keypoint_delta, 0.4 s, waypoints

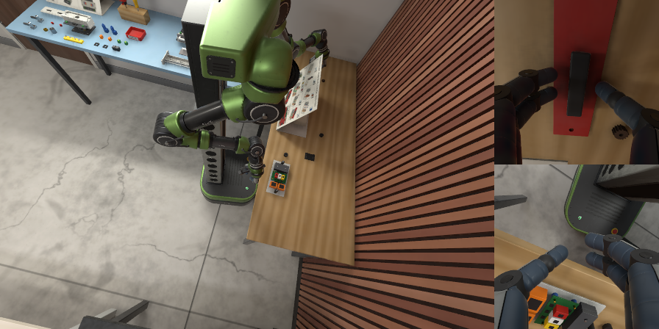R 124 994 372, -9 99 10, -38 -13 92, 18, tips 0 -18 145, 12 17 146, -12 17 146. L 614 1042 1246, 0 100 0, 98 0 -20, 40, tips 0 29 145, 12 -28 146, -12 -28 146. Base. Camera 1069, 10 91 40, 99 -11 0

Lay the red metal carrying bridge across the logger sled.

R500500500502501496499500504t500500500i500500500m500500500 L500500500492501501509501498t500496500i500505500m500505500 B500500501
